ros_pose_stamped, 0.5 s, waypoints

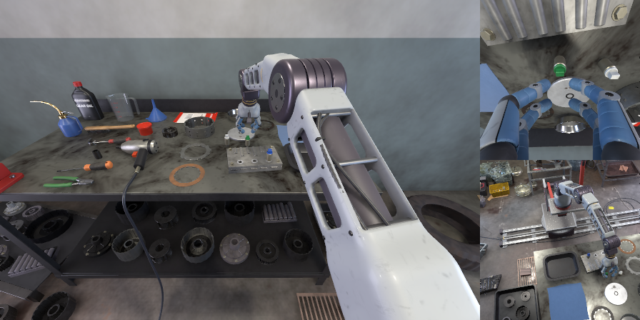R 1127 152 97, 36 0 -93, 0 100 0, 28, tips 18 -22 146, 18 22 147, -18 22 146, -18 -22 147. Base. Camera 327 190 487, 81 0 -59, 0 -100 0
pose: {position: {x: 1.1272, y: 0.1520, z: 0.0973}, orientation: {x: 0.000, y: 0.983, z: 0.002, w: 0.182}}
gripper: {position: 0.0280}
thumb: {thumb_x: 0.0182, thumb_y: -0.0217, thumb_z: 0.1463}
index: {index_x: 0.0184, index_y: 0.0223, index_z: 0.1468}
middle: {middle_x: -0.0184, middle_y: 0.0220, middle_z: 0.1463}
ring: {ring_x: -0.0184, ring_y: -0.0217, ring_z: 0.1465}
base: {forward: 0.0000, left: 0.0000, turn_left: 0.000}

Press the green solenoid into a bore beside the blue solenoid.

pose: {position: {x: 1.1275, y: 0.1520, z: 0.0809}, orientation: {x: 0.000, y: 0.983, z: 0.002, w: 0.183}}
gripper: {position: 0.0229}
thumb: {thumb_x: 0.0182, thumb_y: -0.0198, thumb_z: 0.1458}
index: {index_x: 0.0184, index_y: 0.0183, index_z: 0.1458}
middle: {middle_x: -0.0184, middle_y: 0.0191, middle_z: 0.1453}
ring: {ring_x: -0.0184, ring_y: -0.0187, ring_z: 0.1455}
